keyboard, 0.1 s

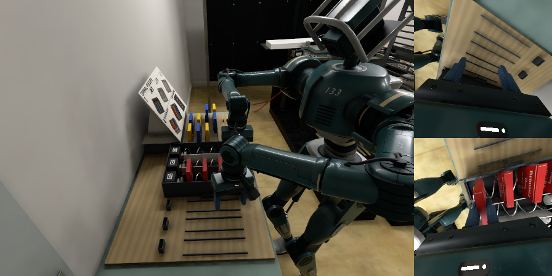R 88 517 652, 1 100 -10, -100 0 -1, 15. L 46 529 440, -4 100 5, -96 -3 -26, 72. Base. Camera 678, -3 55 84, 100 5 0

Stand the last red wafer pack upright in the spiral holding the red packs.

R> d1 f8 s3 i2 x4 L> x1
